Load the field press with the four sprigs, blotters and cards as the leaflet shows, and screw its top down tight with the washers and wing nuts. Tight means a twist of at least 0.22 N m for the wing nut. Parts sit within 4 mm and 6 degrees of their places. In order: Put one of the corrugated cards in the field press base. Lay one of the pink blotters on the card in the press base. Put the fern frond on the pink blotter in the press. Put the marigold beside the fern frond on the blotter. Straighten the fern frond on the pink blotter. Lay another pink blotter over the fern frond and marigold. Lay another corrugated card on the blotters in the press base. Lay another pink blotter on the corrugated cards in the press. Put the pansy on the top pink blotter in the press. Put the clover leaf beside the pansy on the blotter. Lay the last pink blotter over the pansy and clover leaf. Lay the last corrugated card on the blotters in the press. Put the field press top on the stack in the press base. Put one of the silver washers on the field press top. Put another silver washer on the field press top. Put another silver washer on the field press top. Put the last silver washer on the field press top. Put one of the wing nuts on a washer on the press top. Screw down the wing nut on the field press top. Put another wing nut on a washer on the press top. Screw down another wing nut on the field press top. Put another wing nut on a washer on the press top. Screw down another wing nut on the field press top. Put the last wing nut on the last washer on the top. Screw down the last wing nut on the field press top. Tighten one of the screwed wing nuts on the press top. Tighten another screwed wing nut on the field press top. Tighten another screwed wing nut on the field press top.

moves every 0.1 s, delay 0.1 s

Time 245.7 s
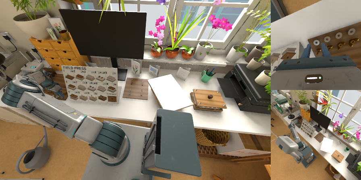C553 R343683374501600498406501535036e389586311 E420553

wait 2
R499507500
R497514499
R498518499
R499515499
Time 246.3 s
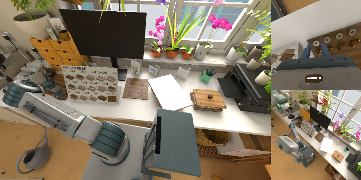C553 R342686374501600498406501535036e389588312 E420553

R500508500
hold
hold
R500500500500500501464
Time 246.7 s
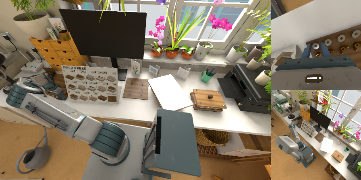C553 R342690374501600498406501535036e388590312 E420553

hold
hold
hold
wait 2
R504487496e499490491
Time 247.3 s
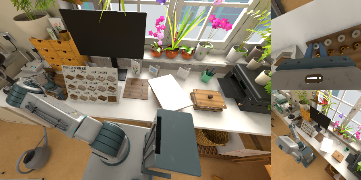C553 R342690374500600498406501535022e388590312 E420553

R510475490e501475484
R523466477501498500500
R538467466500496499500
R550470466500496499500
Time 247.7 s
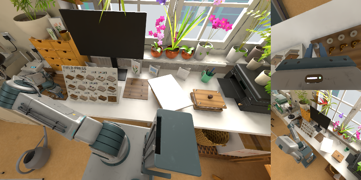C553 R346682369499600498406500534022e389580306 E420553

R558475473500497499500
R565483484499498499500
R569489492499498499500
R571493497
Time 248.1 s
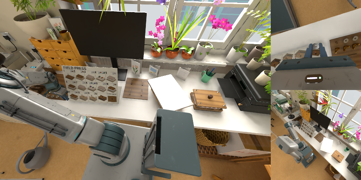C553 R373671358500600498404500529022e402554298 E420553

R571494498500499499500
R573495498500499499500e531475509
R574495498e532477511
R574495498500499500500e534478514
